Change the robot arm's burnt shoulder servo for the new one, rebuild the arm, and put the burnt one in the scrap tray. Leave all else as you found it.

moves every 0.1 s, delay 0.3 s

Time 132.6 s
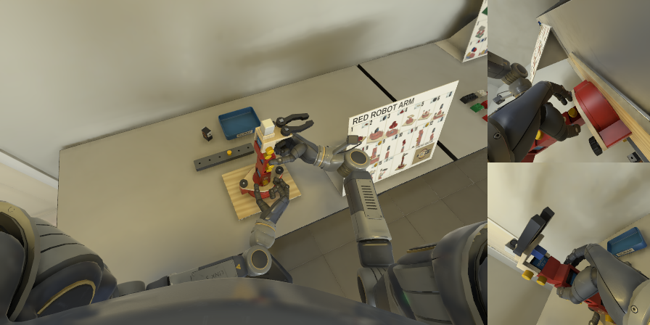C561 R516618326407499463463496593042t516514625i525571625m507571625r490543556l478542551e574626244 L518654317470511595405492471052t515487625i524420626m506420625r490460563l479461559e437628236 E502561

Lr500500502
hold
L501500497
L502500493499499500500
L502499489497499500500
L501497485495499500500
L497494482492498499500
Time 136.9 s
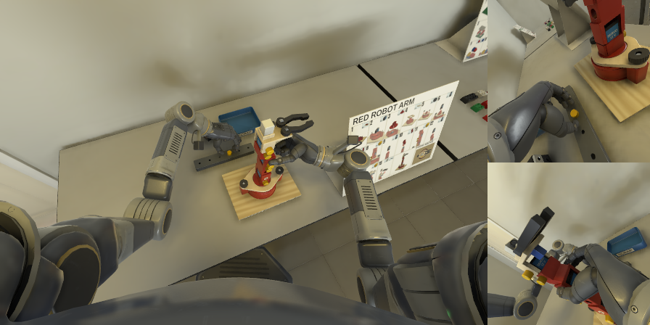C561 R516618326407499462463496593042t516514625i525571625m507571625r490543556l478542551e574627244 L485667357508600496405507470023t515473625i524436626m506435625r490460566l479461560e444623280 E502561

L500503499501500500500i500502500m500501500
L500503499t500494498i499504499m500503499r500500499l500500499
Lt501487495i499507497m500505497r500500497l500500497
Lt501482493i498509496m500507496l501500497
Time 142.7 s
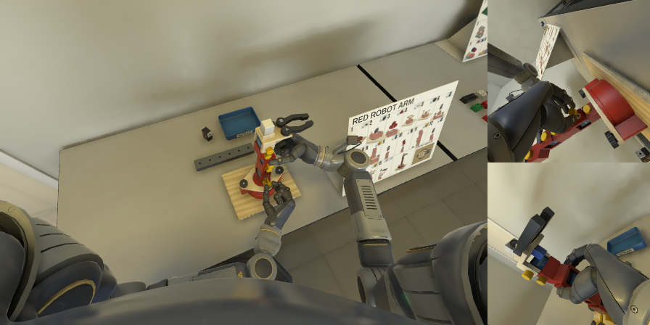C561 R516619326407499463463496593042t516514625i525571625m507571625r490543556l478542551e574627244 L521647312470509595405492471009t515466624i524440625m505443624r490457556l478458551e437628235 E502561

L497500505
L496500506
L495500508
L495500509
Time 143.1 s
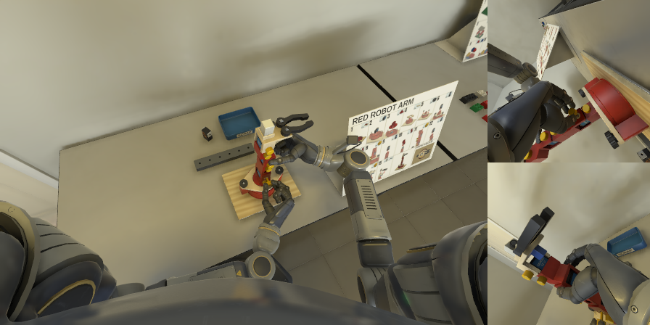C560 R516619326407499463463496593042t516514625i525571625m507571625r490543556l478542551e574627244 L520647313471509595404492471009t515466624i524440625m505443624r490457556l478458551e437627235 E502561

R499500500 L499499500500499500500
hold
R499500501500500500500
hold
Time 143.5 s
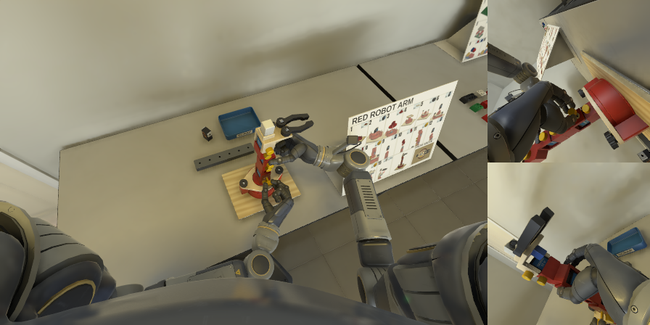C560 R516618326407499463463496593042t515514624i525572625m507572625r490543556l478542551e574627245 L520647313471509595404492472008t515466624i524440625m505443624r490457556l478458551e437627235 E502561

Rt501539489
hold
Li498512495m501503499
hold
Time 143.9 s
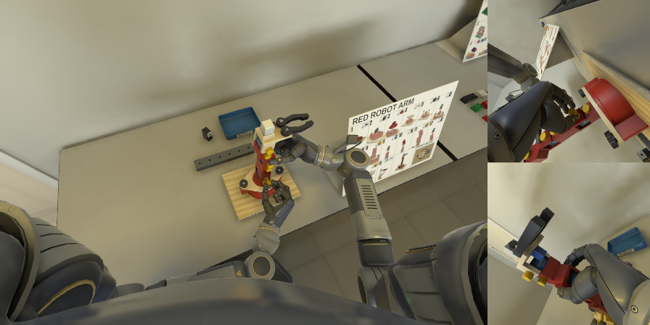C560 R516618326407499462462497593042t515514624i525571625m506571625r490543556l478542551e574626244 L520647313471509595405492471008t515466624i524440625m505443624r490457556l478458551e437627235 E502561

L499499499500499500500
L500500498
L501500497
L500500496
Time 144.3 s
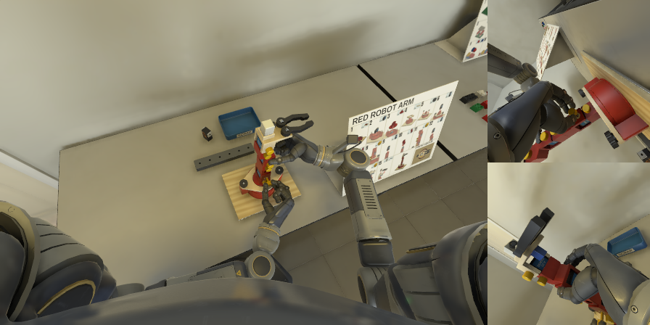C560 R516618326407499462462497593042t515514624i525571625m506571625r490543556l478542551e574626244 L520647313471509595405492471009t515466624i525441625m506443624r490457556l478458551e437628235 E502561

hold
L498500498500499500500
Rt502539489i497481494 L498500500
R500500499 L498500502
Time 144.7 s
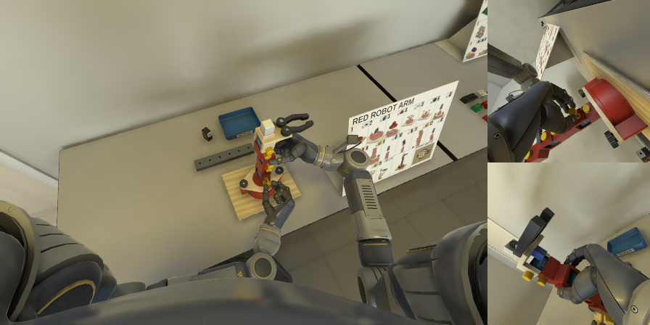C561 R516618326407499462462497593042t515514624i525571625m506571625r490543556l478542551e574626244 L520647312470509595405492471009t515466624i525441625m506443625r490457556l478458551e437628235 E502561

L498500502
L498500502
L498500502
L498500503
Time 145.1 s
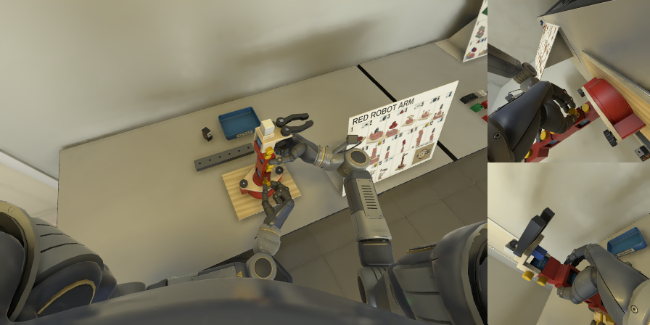C561 R516618326407499462463497593042t515514624i524571625m506571625r490543556l478542551e574626244 L520647312469509595405492470009t515466624i525441625m506443625r490457556l478458551e437628235 E502561

L497500504
L497500505
L497501506
L497501504
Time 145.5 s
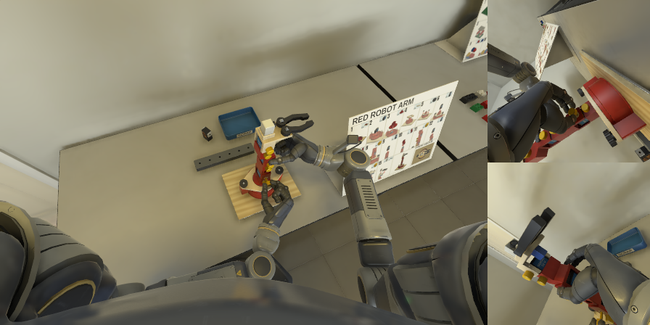C560 R516618326407499462463496593042t515514624i524571625m506571625r490543556l478542551e574626244 L519647313469509595405492470009t515466624i525441625m506443625r490457556l478458551e437628235 E502561

L497500503
L498500502
hold
Lt504485496i497512496m500505498
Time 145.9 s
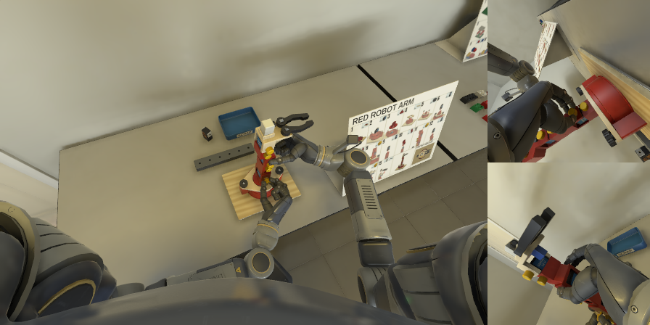C561 R516618326407499462462496593042t515514624i524571625m506571625r490543556l478542551e574626244 L519647315469509595405492470009t515466624i525441625m506442625r490457556l478458551e437627234 E502561

hold
hold
Lt502490497i498508497m500503499
Lt500498499i500502499m500501500
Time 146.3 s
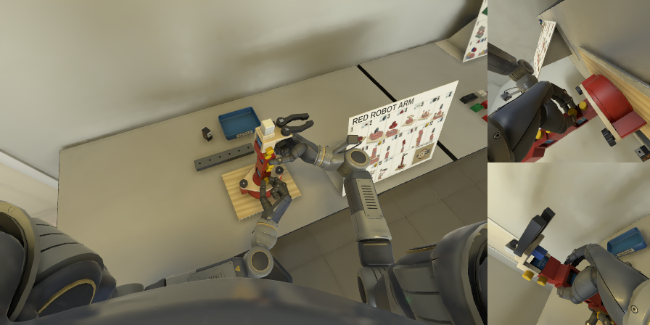C561 R516618326407499462463496593042t515514624i524571625m506571625r490543556l478542551e574626244 L519647316469509595405492470009t515466624i524441625m506443625r490457556l478458551e437627234 E502561

R499501499 Lt500501500i500499500m500499500
Lt500502500i500498500m500497500
L499500500t500503500i500497500m500496500
Lt500505500i500495500m500493500r500500501l500500501
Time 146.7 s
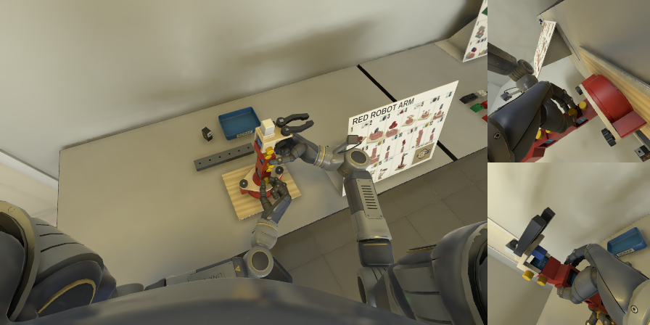C561 R516618326407499462463496593042t515514624i524572625m506571625r490543556l478542551e574626244 L519647316469509595405492470011t515467624i525440625m506442625r490457556l478458551e437627234 E502561

Lt500507500i500493500m500490500r500501502l500501503
Li499494500m500493500r500502506l501503504
Li499497500r500501504l500501504
Lm500499501l500500502
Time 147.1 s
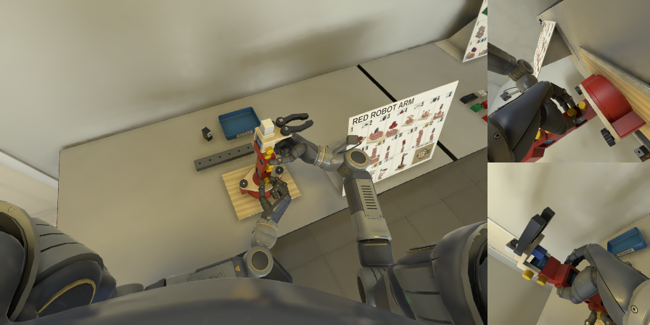C561 R516619326407499462463496593042t516514625i524572625m506571625r490543556l478542551e574626244 L518647316469509595405492470023t515472624i525434625m506435625r490458557l478459552e437627234 E502561

Lr500500502l500500502
hold
R500501499 Lr500500502l501500502
R500502499 L501499497r500500502
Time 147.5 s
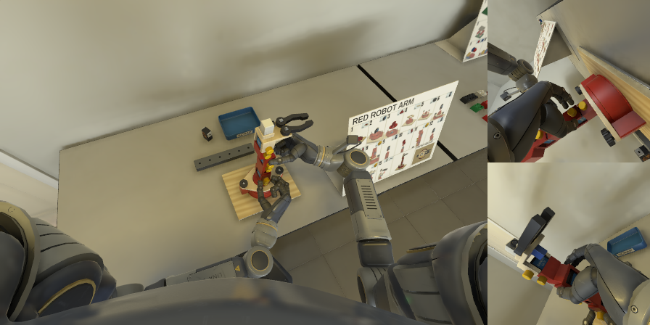C561 R516619326407499462463496593042t516514625i524572625m506571625r490543556l478542551e574627244 L518647316469509595405492470030t515475624i524431625m507430626r490459563l478461556e437627234 E502561

R499503499 L502499495499500500500r500500502l500500502
R499503499 L502500493498499500500r500500502
L502501493498499499500
R500503499 L503505494498499499500r500501501l501500501
L502509496498499499500
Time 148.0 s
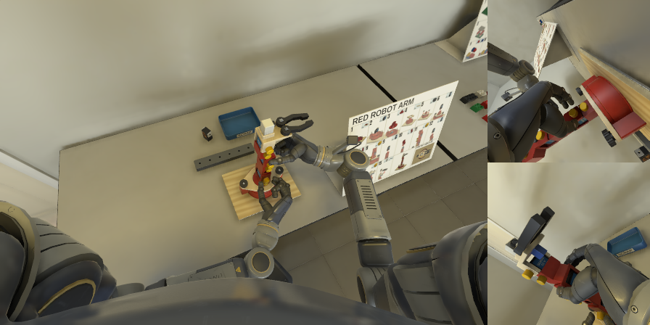C560 R516619326407499463463496593042t517514625i524572625m506571625r490543556l478542551e574627244 L519648314468511594405491469030t515475624i524431625m507430626r490459565l478461559e437628235 E502561

L501511499
R499503499 L499512501499500500500
L499509502
L499506501
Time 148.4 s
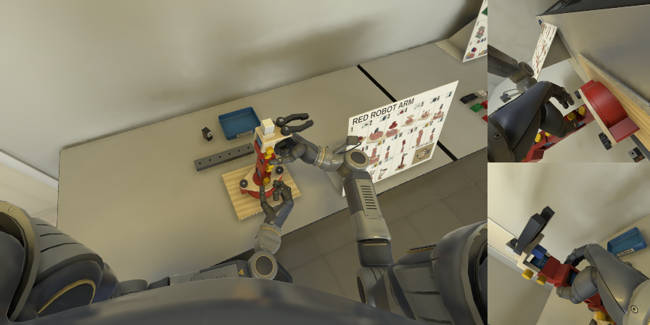C561 R516619326407499463463496593042t517514625i524572625m507571625r490543556l478542551e574627244 L520651313468514594405492469030t515475624i524431625m507430626r490460566l479461559e438628237 E502561

hold
Rt499539489
hold
hold
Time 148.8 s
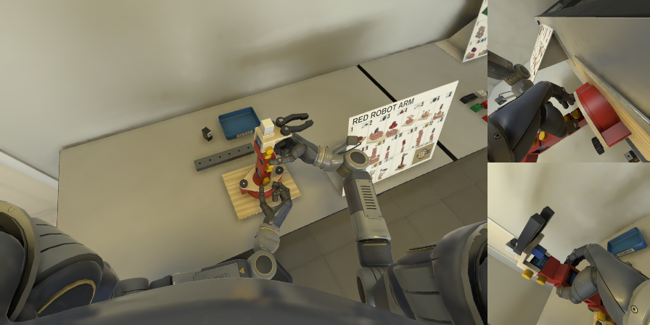C560 R516619326407499463463496593042t517514625i524572625m507571625r490543556l478542551e574627244 L520654313468514594405492469030t515475624i524431625m507430626r490460566l479461559e438628237 E502561

Lt502500500i500498500
Lt521495500i501488501m500492502r500500502
Lt543472490i502459495m500476504r499497524l500502508
Lt548452474i503438479m499443495r495464552l495489533
Rt498539489i498481495 Lt534438458i502445473m498432479r493411538l486451543
Lt518432450i500473483m498452479r494406507l480423519
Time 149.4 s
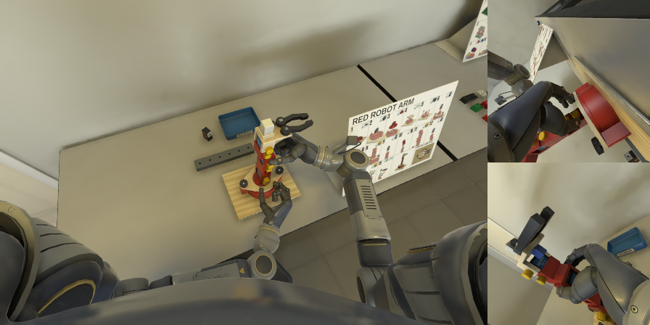C560 R516619326407499463463496593042t517514625i524572625m507571625r490543556l478542551e574627244 L520654313468514594405492469038t533470625i525414626m507420628r490461573l479462562e438628237 E502561

Lt513445454i500490492r497436479l485434493
Lt501478476i499497496m499492492r500486491l492469485
Lt498502501i495512510m499508505r500501501l497492493
Lt496518511i490544526m499553518r501528515l500510507
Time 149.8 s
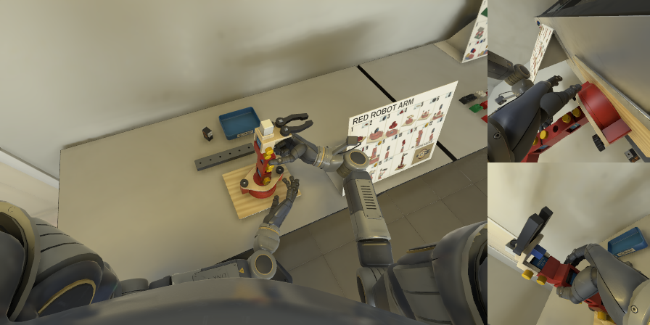C560 R516619326407499463463496593042t517514625i524572625m507571625r490543556l478542551e574627244 L520654313468514594405491469032t563404581i527361602m505353609r483364606l460390597e438628238 E502561

R499503499 Lt484530512i492573523m501594496r504575505l509545513
Lt473540503i497571508m502585462r507590467l518573490
Lt469538492i500544498m502546452r506561450l516561463
L500500500t480526493i501516497l516527462
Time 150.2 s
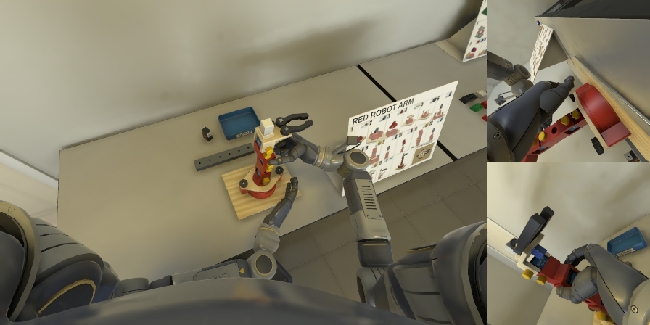C560 R516619326407499463463496593042t517514625i524572625m507571625r490543556l478542551e574627244 L520654313468514594405492469000t548423590i516421629m505431616r485421618l462416604e438628238 E502561

Lt490512495i500503499
Lt495503497i500501500m500500496r500500494l501501494
Lt498501499l500500495
Rt497539488 L499499501500501499500t499501499
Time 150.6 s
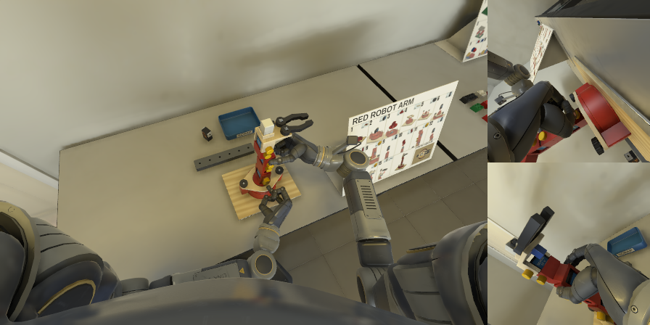C560 R516619326407499463463496593042t517514625i524572625m507571625r490543556l478542551e574627244 L520654313468514594405492469000t524455583i517451625m506457576r490460570l478462564e438628238 E502561

L499499503t499501498
L498500505t499500498
L497500506t499500499
L497500506t499500499
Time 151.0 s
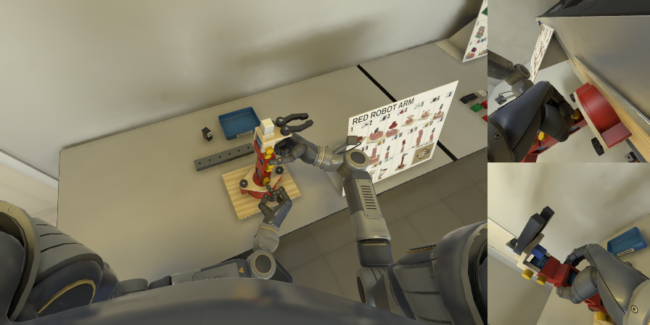C560 R516619326407499463463496593042t517514625i524572625m507571625r490543556l478542551e574627244 L520654314469515594405492470000t523456582i517452624m506456574r490460566l478462560e438628237 E502561

L495500508
L494500510
L493500512
L493500512
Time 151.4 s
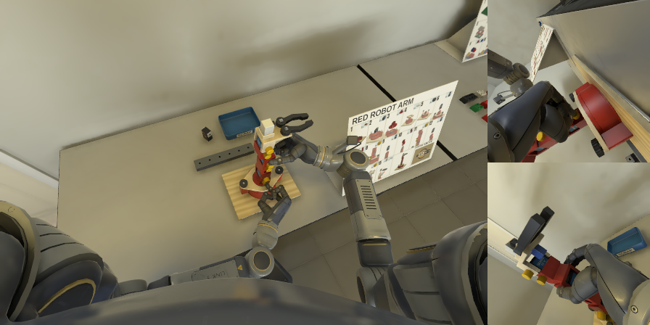C560 R516619327407499463463496593042t516515624i524572625m507572625r490543556l478542551e573627245 L520654316470515594405492471000t521456580i518454624m506456574r490460566l478462560e438628237 E502561

hold
L493500509i499496501
L495500506
L497500502i499496501
L499500497i499495502
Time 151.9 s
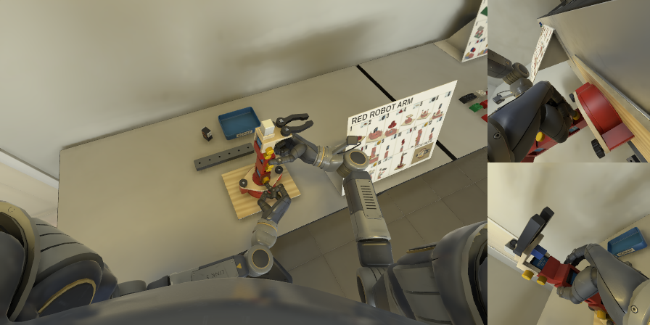C560 R516619327407499463463496593042t516515624i524572625m507572625r490543556l478542551e573627245 L519654316470515594405492471000t521456580i518455624m506456574r490460566l478462560e437628237 E502561

L500500495
L501500494
Li500499500
L501500498i500501500
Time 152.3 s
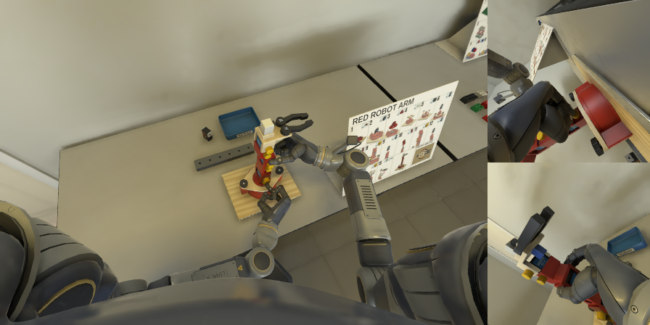C561 R516619326407499462463496593042t516515624i524572625m507572625r490543556l478542551e574627244 L520654314469514594405492469000t521456580i517452625m506456574r490460566l478462560e438628237 E502561

hold
hold
L499495499
L500490498
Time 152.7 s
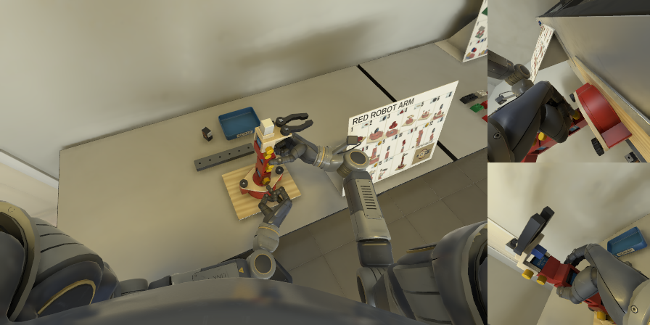C560 R516619326407499462463496593042t516515624i524572625m507572625r490543556l478542551e574627244 L520654314469515594405492470000t521456580i517452625m506456574r490460566l478462560e438628237 E502561

L500486498
L500484498
L499488501
L498494504
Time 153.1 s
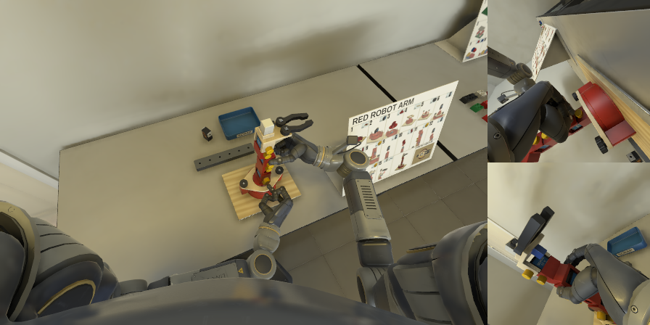C560 R516619326407499462463496593042t516515624i524572625m507572625r490543556l478542551e574627244 L520649313469515594405492470000t521456580i517452625m506456574r490460566l478462560e438628236 E502561

L497498506500500501500
L497499506
L496499508
L494499510i500499500
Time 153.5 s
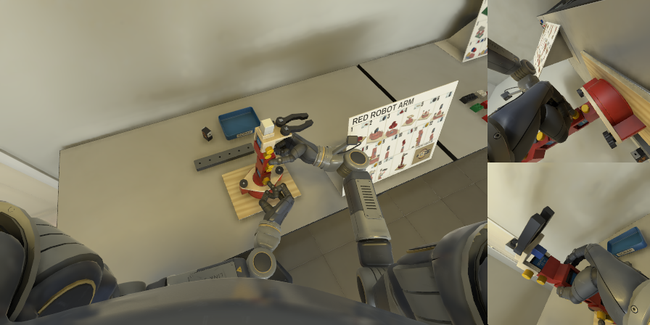C560 R516619326407499463463496593042t516515624i524572625m507572625r490543556l478542551e574627244 L520647314469515594405491470000t521456580i517453624m506456574r490460566l478462560e437628236 E502561

L493499511i500499500
L493499511i500498501
Li499497501
Rt497538489m499480492 L494500507i499497501
